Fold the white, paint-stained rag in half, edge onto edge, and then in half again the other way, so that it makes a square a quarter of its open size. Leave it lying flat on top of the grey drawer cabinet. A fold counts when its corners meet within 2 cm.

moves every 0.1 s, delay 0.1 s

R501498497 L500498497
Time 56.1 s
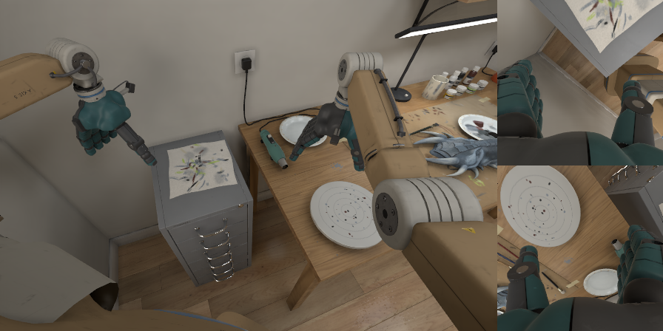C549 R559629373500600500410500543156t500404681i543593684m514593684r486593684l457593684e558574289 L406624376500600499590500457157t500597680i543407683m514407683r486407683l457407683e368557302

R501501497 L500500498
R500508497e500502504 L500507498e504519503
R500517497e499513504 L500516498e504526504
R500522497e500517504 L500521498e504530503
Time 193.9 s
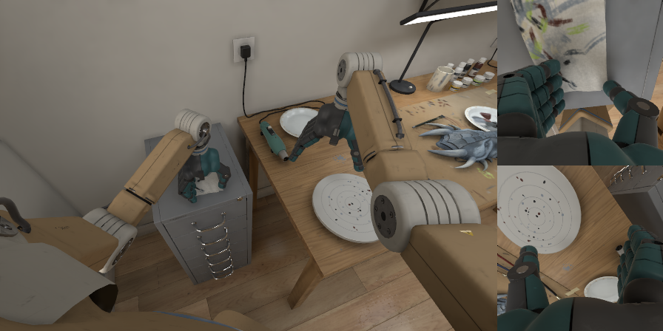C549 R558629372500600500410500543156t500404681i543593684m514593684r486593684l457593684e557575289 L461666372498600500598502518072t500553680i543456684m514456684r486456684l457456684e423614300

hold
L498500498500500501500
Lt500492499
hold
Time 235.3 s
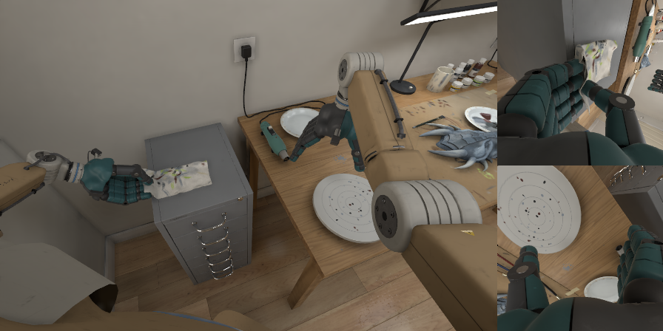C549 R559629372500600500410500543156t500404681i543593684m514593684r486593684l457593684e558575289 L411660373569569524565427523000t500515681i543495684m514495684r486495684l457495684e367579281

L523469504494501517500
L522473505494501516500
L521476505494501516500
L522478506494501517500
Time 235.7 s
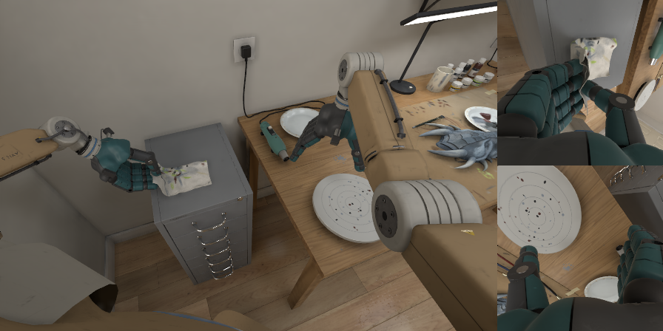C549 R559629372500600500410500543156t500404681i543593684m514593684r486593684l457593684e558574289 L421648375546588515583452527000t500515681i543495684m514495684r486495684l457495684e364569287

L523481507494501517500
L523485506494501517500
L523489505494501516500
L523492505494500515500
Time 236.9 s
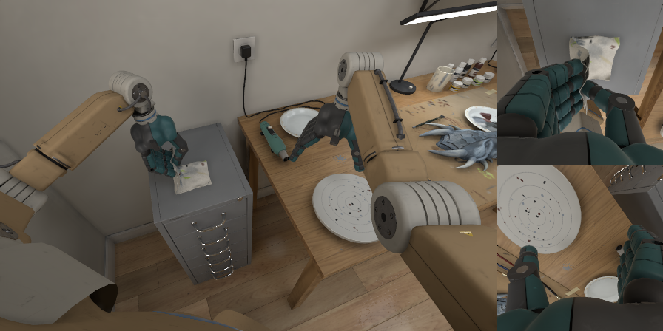C549 R558629372500600500410500543156t500404681i543593684m514593684r486593684l457593684e558575289 L436642379510599503595490530000t500515681i543495684m514495684r486495684l457495684e388590306

hold
hold
hold
hold
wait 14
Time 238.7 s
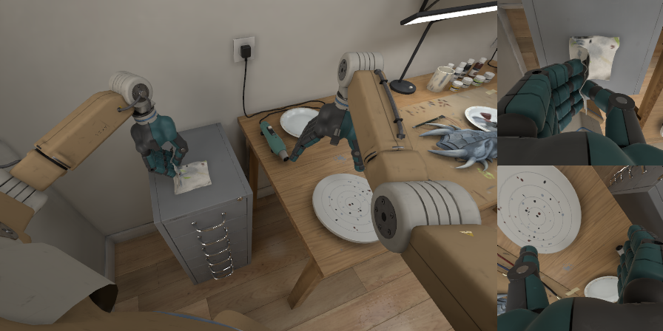C549 R558629372500600500410500543156t500404681i543593684m514593684r486593684l457593684e558575289 L436642379510599503595490530000t500515681i543495684m514495684r486495684l457495684e388590306

hold
hold
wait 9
L507502502499501504500
L515508505498501508500
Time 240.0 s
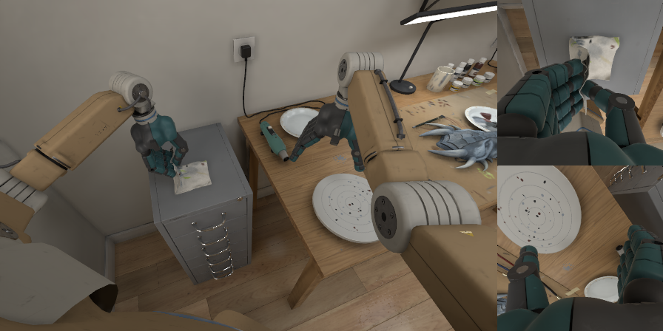C549 R558629372500600500410500543156t500404681i543593684m514593684r486593684l457593684e558575289 L437643380508600502595492529000t500515681i543495684m514495684r486495684l457495684e391591307

L521514506497501510500
L521518506497501511500
L520521506497501511500
L518523505498501509500
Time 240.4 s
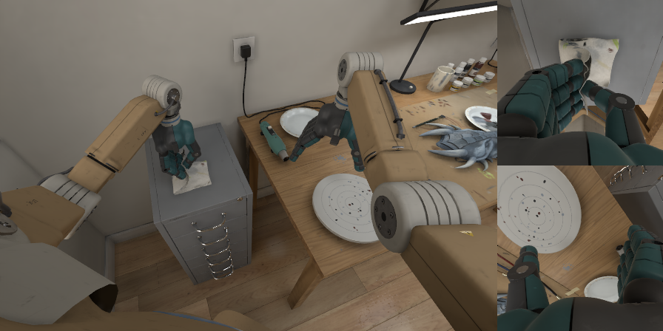C549 R558629372500600500410500543156t500404681i543593684m514593684r486593684l457593684e557575289 L444651383493600498596507528000t500515681i543495684m514495684r486495684l457495684e412602312

L514523502499500507500
L510521500500500505500
L507517500500500504500
L504513500500500503500
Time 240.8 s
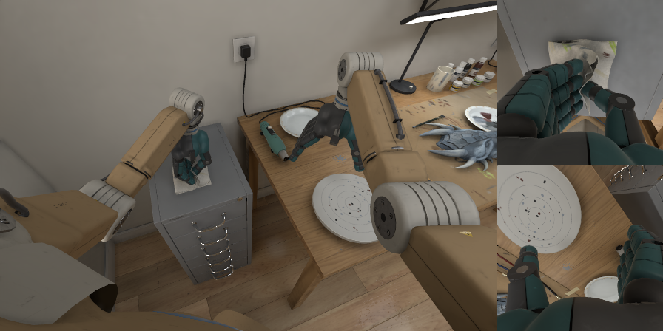C549 R558629372500600500410500543156t500404681i543593684m514593684r486593684l457593684e557575289 L449661384485599496595516528000t500515681i543495684m514495684r486495684l457495684e424607312

L502506499
hold
hold
hold
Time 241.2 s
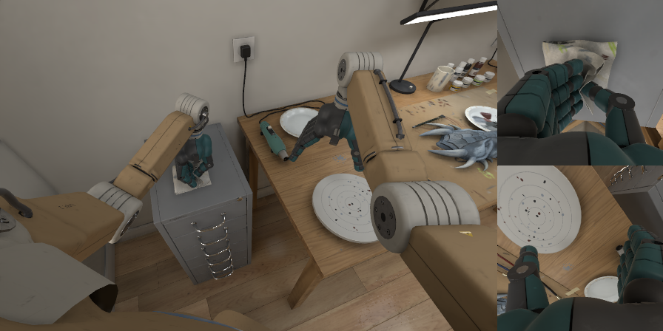C549 R558629372500600500410500543156t500404681i543593684m514593684r486593684l457593684e557575289 L449663384484599496595517528000t500515681i543495684m514495684r486495684l457495684e425607312

hold
hold
hold
hold
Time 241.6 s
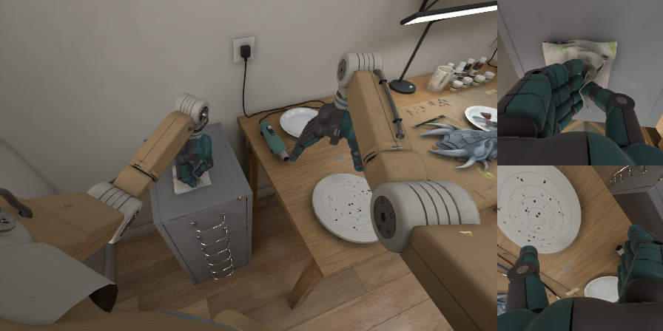C549 R558629372500600500410500543156t500404681i543593684m514593684r486593684l457593684e557575289 L449663384484599496595517528000t500515681i543495684m514495684r486495684l457495684e425607312

hold
L505499500500500499500i500510495m500510495r500510495l500510495
L509500501500500498500t500487493i500500498m500500498r500500498l500499498
L510499502501500496500t500513499i500483500m500483500r500483500l500483500
L510497502502500494500t500533500i500467500m500467500r500467500l500467500
L511496502502500494500t500535501i500462500m500461500r500461500l500462500
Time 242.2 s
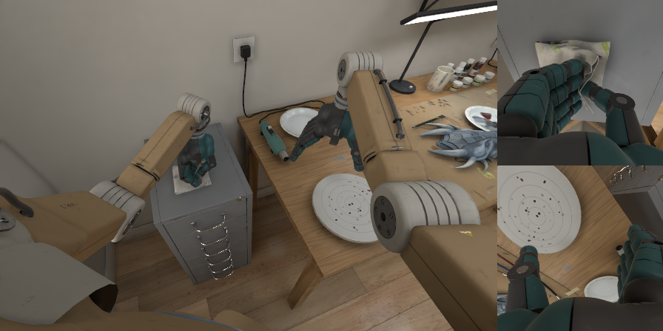C549 R558629372500600500410500543156t500404681i543593684m514593684r486593684l457593684e557575289 L453663385488599496595512528006t500517679i543486684m514486684r486486684l457486684e425607312

L512495503502500494500t500529500m500473499r500473499
L514494504502500494500i500486499m500486499r500486499l500486499
L515492504502500495500
L514489504502500496500t500504500
